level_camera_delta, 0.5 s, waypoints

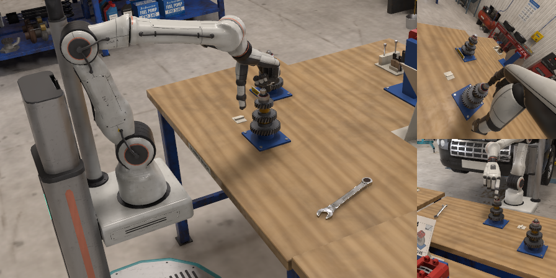R 74 806 1649, 0 100 0, 66 0 75, 78, tips 21 0 177, 21 137 177, 9 62 105, -14 57 93, -30 55 85. Base. Camera 998, -5 50 86, 100 10 0

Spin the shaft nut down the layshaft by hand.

R476500485500500500496t500500500i500492501m500500500r500500500l500500500 B500500500
